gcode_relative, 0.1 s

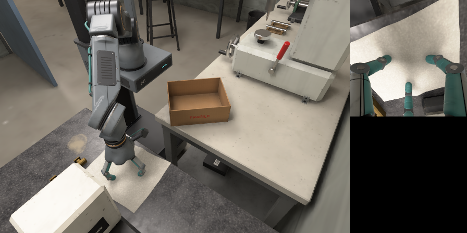R 493 -461 115, 0 0 -100, 71 -71 1, 83, tips 0 -50 146, 43 25 147, -43 25 146. Camera 866 -655 771, -43 53 -73, 80 60 -3

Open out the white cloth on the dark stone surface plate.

G91 G1 X0.6 Y1.0 Z-0.1 A0.0 B0.0 C-0.3 S83.9
